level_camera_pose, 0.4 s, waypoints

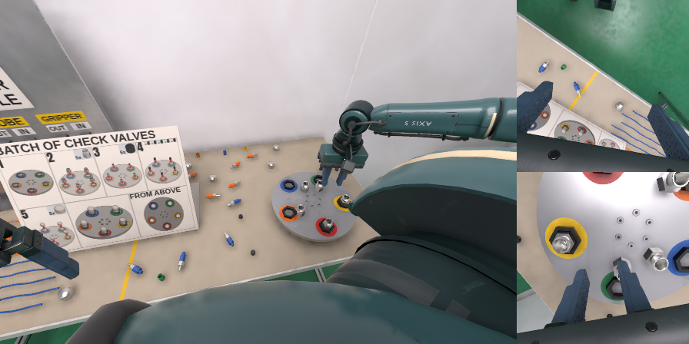R 219 430 397, 0 100 0, -100 0 3, 34. L -295 267 59, 0 100 0, -83 0 -56, 110. Base. Head -34 45. Camera 533, 0 70 71, 100 0 0
R555608349500600500400500503034 L426567265500600500417500444110 B500500500 E500500

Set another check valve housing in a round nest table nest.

R549609354500600500401500515034
